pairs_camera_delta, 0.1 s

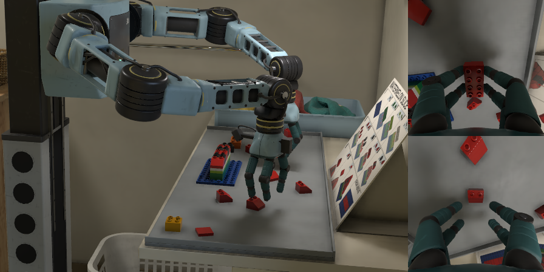R 139 118 1514, -3 97 26, 54 -20 82, 45, tips 19 -31 131, 19 31 131, -19 31 131, -19 -31 131. L 206 37 1825, -3 97 26, 96 10 -27, 25, tips 19 17 130, 19 -24 131, -19 -22 131, -19 19 130. Base. Camera 559, 3 -97 -26

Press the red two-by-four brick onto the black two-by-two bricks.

R: position x=+0 y=+0 z=+0 grip=+1 thumb thumb_x=+0 thumb_y=+0 thumb_z=+0 index index_x=+0 index_y=+0 index_z=+0 middle middle_x=+0 middle_y=+0 middle_z=+0 ring ring_x=+0 ring_y=+0 ring_z=+0 | L: position x=-10 y=-9 z=-7 rotation rx=+0.1 ry=-0.5 rz=-0.1 grip=-14 thumb thumb_x=+0 thumb_y=-26 thumb_z=-13 index index_x=+0 index_y=+42 index_z=-24 middle middle_x=+0 middle_y=+41 middle_z=-25 ring ring_x=+0 ring_y=-39 ring_z=-24 | base forward=+0 left=+0 turn_left=+0.0
